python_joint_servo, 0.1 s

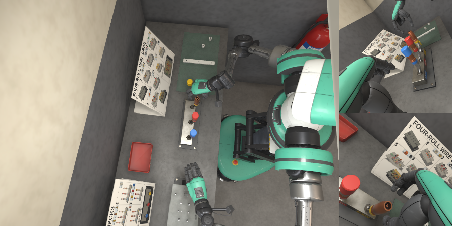R joints 62 36 -51 124 39 -105 62, 457 -81 212, 0 0 -100, 100 0 0, 49, tips 15 15 124, 24 79 125, 6 79 125, -10 40 66, -21 39 59. L joints 25 97 -30 105 156 -57 -84, 421 307 207, 14 -38 -91, -32 86 -41, 96, tips 15 12 123, 21 -106 124, 4 -106 125, -13 -107 122, -28 -104 102. Torso joints 280. Base. Camera 493 336 1281, 8 -28 -96, -99 -13 -5
right.servo_j([1.083, 0.620, -0.893, 2.172, 0.683, -1.836, 1.079])
right.gripper.move(0.049)
right.move_thumb(0.015, 0.015, 0.124)
right.move_index(0.024, 0.079, 0.125)
right.move_middle(0.006, 0.079, 0.125)
right.move_ring(-0.010, 0.040, 0.066)
right.move_little(-0.021, 0.039, 0.059)
left.servo_j([0.442, 1.684, -0.524, 1.831, 2.721, -0.994, -1.463])
left.gripper.move(0.096)
left.move_thumb(0.015, 0.012, 0.123)
left.move_index(0.021, -0.106, 0.124)
left.move_middle(0.004, -0.106, 0.125)
left.move_ring(-0.013, -0.107, 0.122)
left.move_little(-0.028, -0.104, 0.102)
torso.move(0.280)
base.move(0.000, 0.000, 0.000)

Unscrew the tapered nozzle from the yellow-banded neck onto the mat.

right.servo_j([1.053, 0.647, -0.942, 2.178, 0.647, -1.775, 1.103])
right.gripper.move(0.050)
right.move_ring(-0.010, 0.040, 0.065)
right.move_little(-0.021, 0.039, 0.060)
left.servo_j([0.445, 1.688, -0.523, 1.832, 2.725, -0.996, -1.463])
torso.move(0.279)
